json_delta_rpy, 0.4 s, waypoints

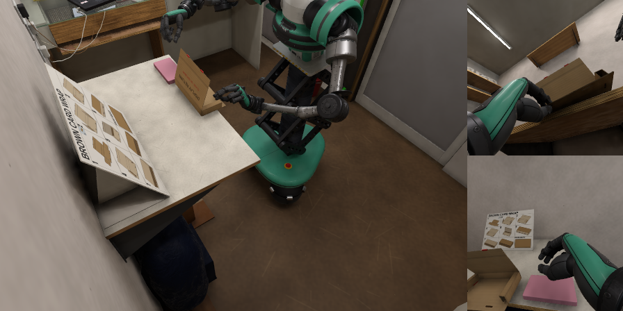R 567 -138 1088, 40 71 -58, 90 -17 40, 6, tips 15 36 125, 24 57 125, 6 58 125, -10 40 66, -22 39 59. L 519 121 955, 100 -3 6, 6 -15 -99, 0, tips 17 -42 124, 24 -52 126, 7 -54 124, -10 -43 56, -22 -42 50. Base. Camera 934 932 1694, -33 -55 -77, -86 52 -1

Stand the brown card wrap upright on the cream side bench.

{"right": {"position": {"x": 0.1, "y": 0.1, "z": 0.0}, "rotation": {"roll": 0.0, "pitch": -0.1, "yaw": 0.0}, "grip": 0.07, "thumb": {"thumb_x": 0.0, "thumb_y": -0.2, "thumb_z": 0.1}, "index": {"index_x": 0.1, "index_y": 0.2, "index_z": 0.1}, "middle": {"middle_x": -0.2, "middle_y": 0.3, "middle_z": 0.2}, "ring": {"ring_x": -0.1, "ring_y": 0.0, "ring_z": 0.2}, "little": {"little_x": 0.4, "little_y": -0.1, "little_z": -0.1}}, "left": {"position": {"x": -0.3, "y": 0.2, "z": -5.7}, "rotation": {"roll": 4.4, "pitch": -0.7, "yaw": -1.5}, "thumb": {"thumb_x": 7.1, "thumb_y": -30.9, "thumb_z": -16.4}, "index": {"index_x": -5.3, "index_y": 17.2, "index_z": -8.4}, "middle": {"middle_x": -1.9, "middle_y": 12.0, "middle_z": -6.8}, "ring": {"ring_x": -0.1, "ring_y": -0.2, "ring_z": -0.1}, "little": {"little_x": 0.5, "little_y": 0.4, "little_z": 0.3}}, "base": {"forward": -0.1, "left": 0.0, "turn_left": 0.0}}
